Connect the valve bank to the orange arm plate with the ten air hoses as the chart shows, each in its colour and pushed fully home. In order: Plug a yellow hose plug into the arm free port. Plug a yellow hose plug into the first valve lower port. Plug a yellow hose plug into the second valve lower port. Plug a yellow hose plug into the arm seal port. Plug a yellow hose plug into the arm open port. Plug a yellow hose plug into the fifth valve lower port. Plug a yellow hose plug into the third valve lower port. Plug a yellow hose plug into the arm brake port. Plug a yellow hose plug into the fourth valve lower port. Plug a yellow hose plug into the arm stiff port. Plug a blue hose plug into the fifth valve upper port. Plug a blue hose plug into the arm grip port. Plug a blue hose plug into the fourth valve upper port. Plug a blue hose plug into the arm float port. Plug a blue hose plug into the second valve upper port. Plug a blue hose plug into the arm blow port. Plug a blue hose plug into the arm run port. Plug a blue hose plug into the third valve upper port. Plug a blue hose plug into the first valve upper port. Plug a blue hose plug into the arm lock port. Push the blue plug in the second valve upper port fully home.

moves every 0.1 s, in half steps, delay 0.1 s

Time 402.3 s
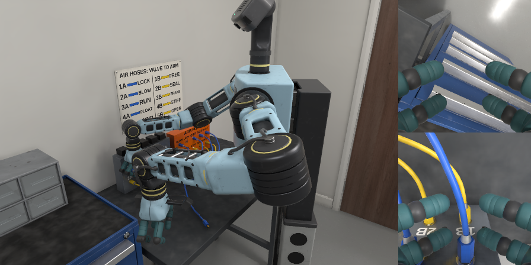C522 R426655519502600499437500422023t519480609i519520609m481519609r481480609e497597550 L470629394500600500485500401034t519525610i519475610m481475610r481525609e530553350

R508498498500498502500
R508498498t500505500i500495500r500505500
Rt500505500i500495500m500495500r500505500
Rt500505500i500495500m500495500r500505500
Rt500505500i500495500m500495500r500505500
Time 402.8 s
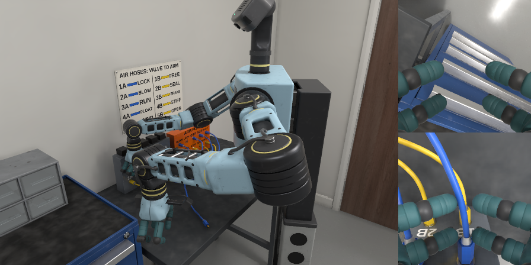C522 R427655519501600499438500422009t519488609i519513609m481513609r481487609e497597551 L470629394500600500485500401034t519525610i519475610m481475610r481525609e530553350

Rt500505500i500495500m500501500r500505500
Rt500505500i500495500m500501500r500505500
Rt500505500i500495500r500499500
Rt500501499i500499499m500498499r500501499
Rt500506494i500491493m500491494r500508494
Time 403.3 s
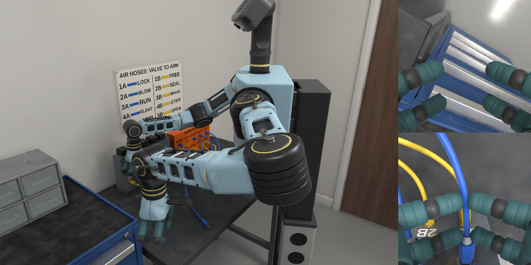C522 R427655519501600499438500422003t519491611i519510611m481513609r481490609e497597551 L470629394500600500485500401034t519525610i519475610m481475610r481525609e530553350

Rt500511490i500485487m500484489r500515489
R498500506t500513488i500481483m500481485r500518485
R492498510m500482485
R486498516i500482484
R480498518
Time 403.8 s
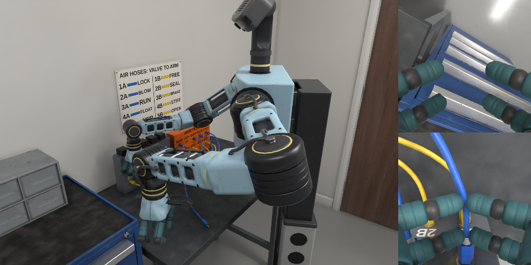C522 R427655519501600499438500421001t519492609i519509609m481511609r481492608e497597550 L471629393500600500485500401034t519525610i519475610m481475610r481525609e530553350

R480500520
R486500516
R492500510
R496500508
hold
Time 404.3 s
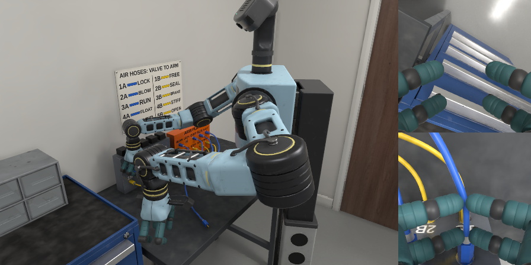C522 R426655520500600500438500421001t519492609i519509609m481511609r481492608e496596550 L471629393500600500485500401034t519525610i519475610m481475610r481525609e530553350

hold
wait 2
Rt500510491i500485487m500485488r500514488
Rt500500496i500496494m500495494r500503495
Rt500488500i500511500m500509500r500488500
R496498506t500485501i500516501m500514501r500483501
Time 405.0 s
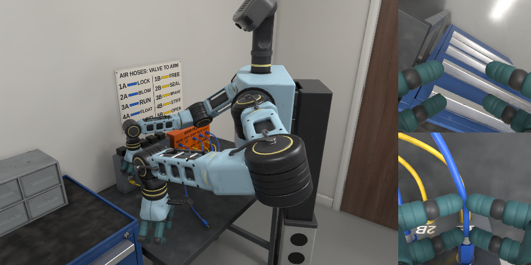C522 R426655520500600500438500421002t519490608i519509608m481511608r481491608e496597550 L471629393500600500485500401034t519525610i519475610m481475610r481525609e530553350

R498486504t500484502i500518502m500515502r500482502
R508472498t500492500i500510501m500511501
R524450488500498500500t500497500m500504500r500496500
R538436477500494500500
R554438465500478500500m500500501e510502524
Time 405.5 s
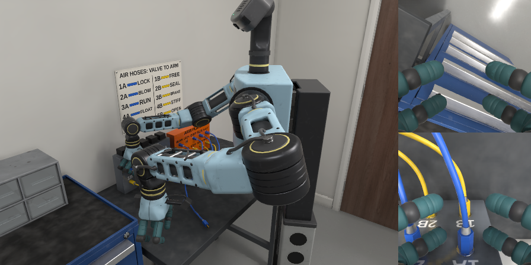C522 R427650519500600499438500421034t519475609i519525609m481525609r481475609e497597553 L470629394500600500485500401034t519525610i519475610m481475610r481525609e530553350

R563452459500460498500m500500501
R571472455500440498500
R575488455500426498500
R577498453500416498500m500500499
R577504453500412498500
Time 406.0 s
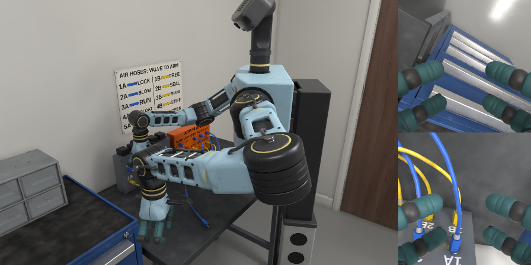C522 R439643511500600500467500405034t519475610i519525609m481525610r481475609e501598557 L470629394500600500485500401034t519525610i519475610m481475610r481525609e530553350

R575504453500412498500
R575504453500410498500
R575504453500410498500
R577508453500410498500
R579514455500412498500
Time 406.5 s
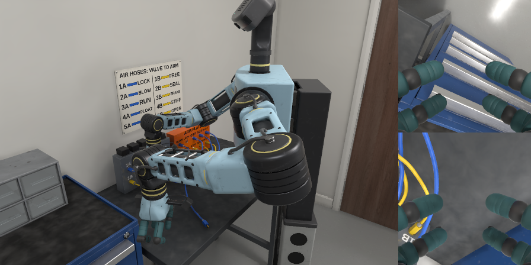C522 R454644501500600501528501404034t519475610i519525609m481525609r481475609e503600560 L470629394500600500485500401034t519525610i519475610m481475610r481525609e530553350

R579518455500412498500
R577522457500412498500
R577524457500412498500
R575524457500412498500
R575524455498414498500
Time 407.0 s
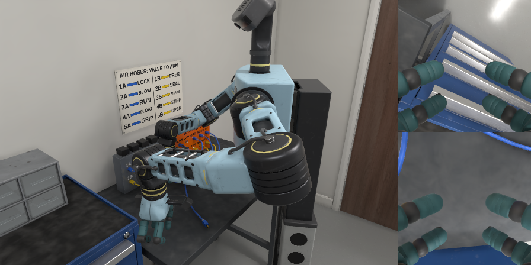C522 R469648493500600502578501437034t519475610i519525609m481525609r481475609e504600560 L470629394500600500485500401034t519525610i519475610m481475610r481525609e530553350

R573524453498414498500
R575524453498414498500
R575524453500412500500
R575524453500412500500
R573524455500414500500
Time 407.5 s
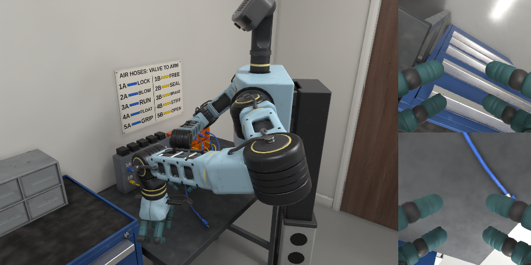C522 R484653483500600502600501493034t519475610i519525609m481525609r481475609e502601556 L470629394500600500485500401034t519525610i519475610m481475610r481525609e530553350

R569522459498420498500
R558518467498434498500
R544514477500452500500
R528508488500470500500
hold
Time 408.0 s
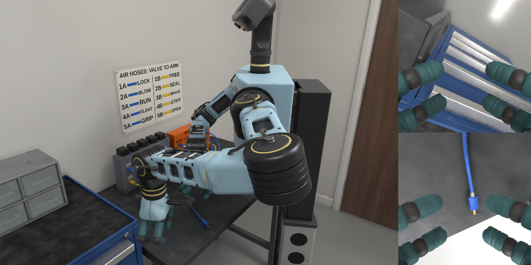C522 R495657476499600501592500539034t519475610i519525609m481525609r481475609e501601552 L470629394500600500485500401034t519525610i519475610m481475610r481525609e530553350

hold
hold
hold
R506524498t500504500i500496500m500496500r500504500
R510552496498500500500t500504499i500494498m500494498r500506498
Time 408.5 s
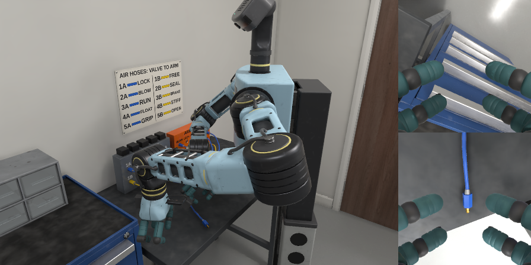C522 R496658475499600501590500543033t519475610i519525609m481524609r481475609e501601551 L470629394500600500485500401034t519525610i519475610m481475610r481525609e530553350

R514586492498498500500i500496500m500496500r500504500
R516604492t500505498i500493497m500493497r500507497
R516602494t500501500i500499500m500499500r500501500
R512590496i500501501m500501501r500499501
R508568498
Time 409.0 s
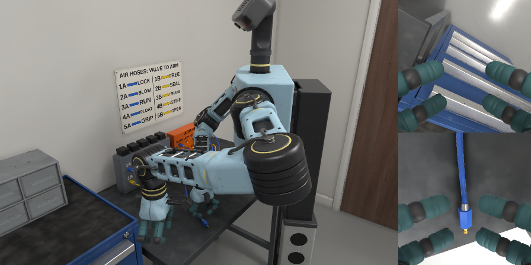C522 R498676474500600501590500544023t519480609i519519608m481519608r481481608e505606548 L470629394500600500485500401034t519525610i519475610m481475610r481525609e530553350

R504550500
Ri500501500
R500514502
hold
hold
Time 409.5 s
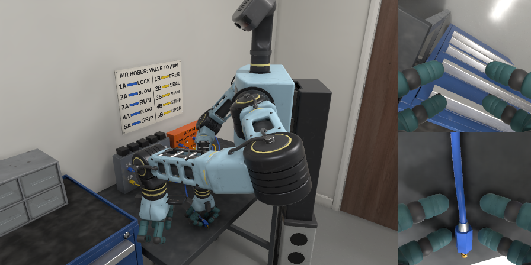C522 R499682473499600500590500544025t519480608i519521608m481520608r481480609e506607547 L470629394500600500485500401034t519525610i519475610m481475610r481525609e530553350

R502504502500498500500m500501501r500499501
Rt500499501
Ri500501501
R502504502500500500500r500498501
Rt500504501i500496501m500496501r500504501
hold
Rt500504501i500496501m500496501r500505501
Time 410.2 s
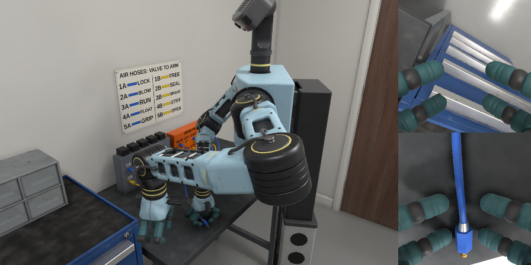C522 R499682473499600500589501545022t519481609i519519609m481519609r481481609e506607547 L470629394500600500485500401034t519525610i519475610m481475610r481525609e530553350

Rt500505500i500496500m500495500r500505500
Rt500505500i500496500m500495500r500505500
Rt500505500i500496500r500502500
Rt500504501i500496501m500501501r500499501
Rt500504501i500496501
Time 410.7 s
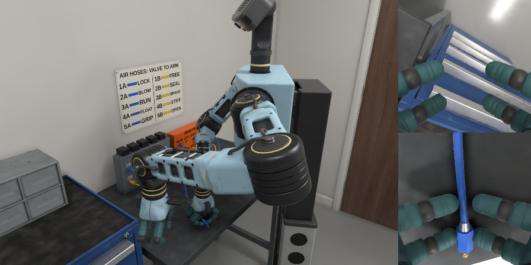C522 R499682473499600500589501545008t519489609i519513608m481514609r481486609e506607547 L470629394500600500485500401034t519525610i519475610m481475610r481525609e530553350

Rt500504501i500496501
Rt500505500i500496500
Rt500503500i500497500
Rt500504497i500493496m500493496r500507496
R502502502t500508493i500486490m500486490r500514490
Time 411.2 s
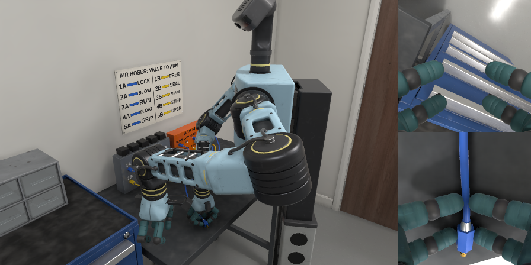C522 R498682473499600501589501545003t519492610i519511609m481515609r481485609e506607547 L470629394500600500485500401034t519525610i519475610m481475610r481525609e530553350

R502494502t500512489i500482484m500482485r500518485
R502480502
R502464500m500484487
R502450500i500483486r500516487
R502438498
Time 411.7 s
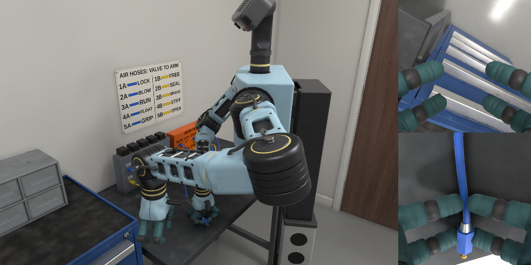C522 R498678473499600500589500545002t519492609i519510608m481512607r481488608e505606548 L470629394500600500485500401034t519525610i519475610m481475610r481525609e530553350

R502438500
R500448500
R500464502
hold
R502490502
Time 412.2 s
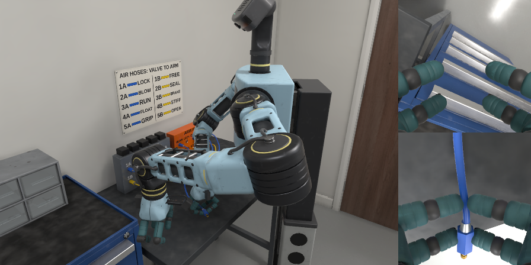C522 R498668473499600500589501545002t519492609i519510608m481512607r481488608e503604549 L470629394500600500485500401034t519525610i519475610m481475610r481525609e530553350

hold
hold
hold
R498490504500510500500
R494478510500520500500
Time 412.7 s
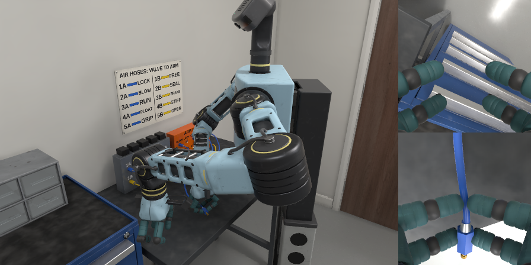C522 R498667473500600500590500543001t519492609i519510608m481512607r481488608e503604549 L470629394500600500485500401034t519525610i519475610m481475610r481525609e530553350

R486454520500540500500
R480434528500556500500
R472420532500570500500
R468412534500578500500
R467412540502582500500
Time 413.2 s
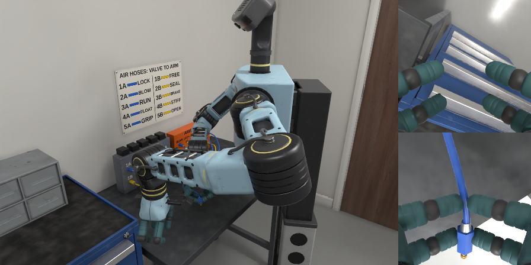C522 R494655478500600500600500508001t519492609i519510608m481512607r481488608e503603554 L470629394500600500485500401034t519525610i519475610m481475610r481525609e530553350

R465414550502584500500
R467420564502584500500e499478544
R467426576502584500500e489454562
R469430588502584500500e485434576
R471434594502584498500e495432582
